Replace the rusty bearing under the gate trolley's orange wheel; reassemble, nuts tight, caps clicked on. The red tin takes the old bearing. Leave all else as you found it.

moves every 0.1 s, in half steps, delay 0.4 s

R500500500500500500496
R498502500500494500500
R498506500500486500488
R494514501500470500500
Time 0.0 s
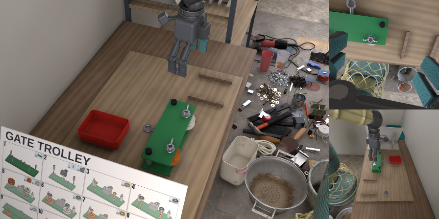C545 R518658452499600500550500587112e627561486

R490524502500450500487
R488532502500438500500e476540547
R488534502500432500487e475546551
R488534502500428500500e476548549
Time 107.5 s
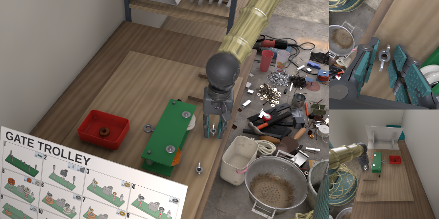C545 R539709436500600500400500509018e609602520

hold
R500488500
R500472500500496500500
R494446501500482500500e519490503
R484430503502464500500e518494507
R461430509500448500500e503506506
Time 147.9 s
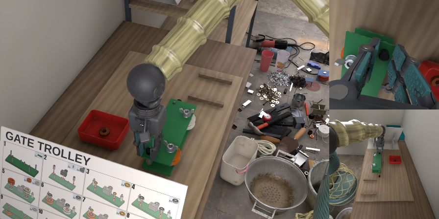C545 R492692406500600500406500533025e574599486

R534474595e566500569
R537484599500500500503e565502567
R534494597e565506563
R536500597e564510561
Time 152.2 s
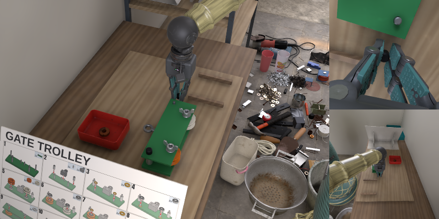C545 R514700467500600500406500534013e613609526

R491490473
R496498489
hold
R500500498
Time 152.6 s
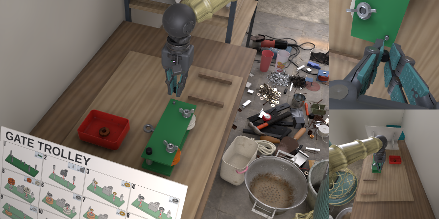C545 R510686456500600500406500533013e608601519

hold
R500502500
R500512500
R502524500e495516507
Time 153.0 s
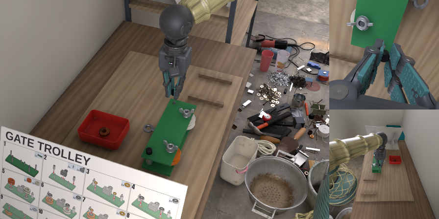C545 R509685454500600500406500534013e607601518

R504534499
R504540499500498500500
R502532498
R500524498
R500526500
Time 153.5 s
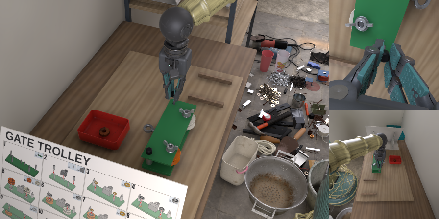C545 R509689454500600500406500534013e606603519

R500522500
hold
hold
hold
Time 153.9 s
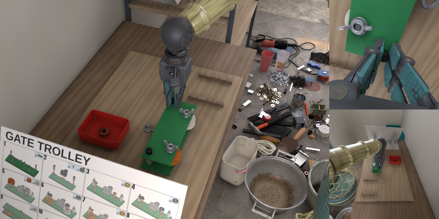C545 R510695453500600500406500533013e605605519

R502514502
R502508502
R502502502e499508506
R500496502
hold
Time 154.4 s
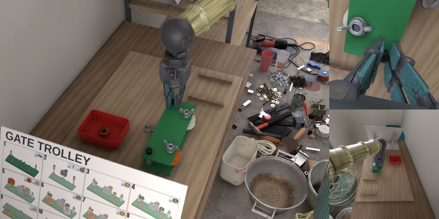C545 R510695453499600500406499533013e605604519

hold
hold
R500498500
R500498500500500500512
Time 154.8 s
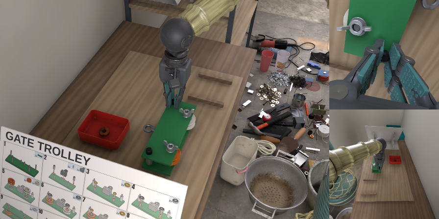C545 R510695453500600500406500533013e605605520

R500500500
hold
hold
R500496498
R500486498
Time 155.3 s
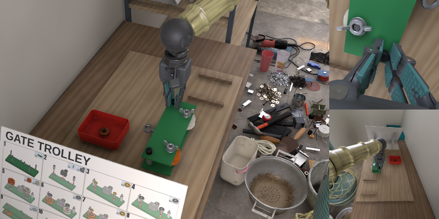C545 R510695453500600500406500533025e605605520

R500474498500500500510
R501458496
R504444489500500500530e513478492
R510426478e514472487
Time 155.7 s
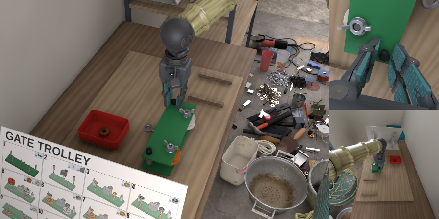C545 R510694453500600500406500533025e605605519

R515416469500500500527e515464483
R516414467e515462481
R515424469500500498513e513466481
R510446478e507476484
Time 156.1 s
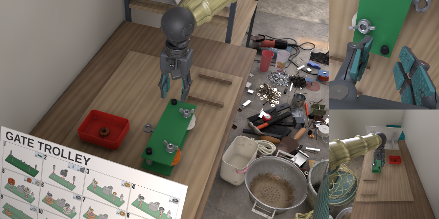C545 R511682451500600500406500533055e608600518

R505468485e504486491
R503484493
R500496498
hold
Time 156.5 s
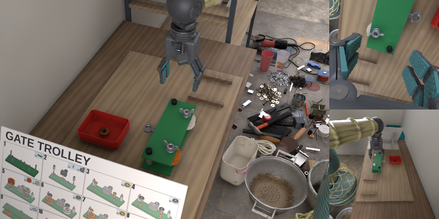C545 R514666444500600500406500533080e611592514

hold
hold
hold
hold
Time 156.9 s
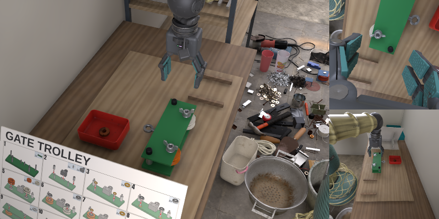C545 R514664444500600500406500533080e611591513

hold
hold
hold
hold
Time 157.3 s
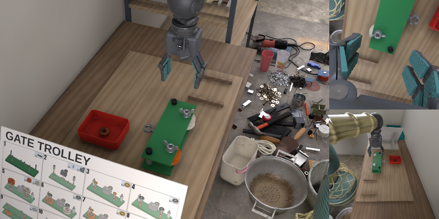C545 R514664444500600500406500533080e611591513

hold
hold
hold
hold
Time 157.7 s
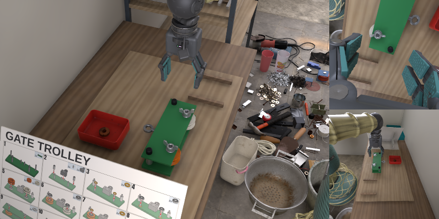C545 R514664444500600500406500533080e611591513

done
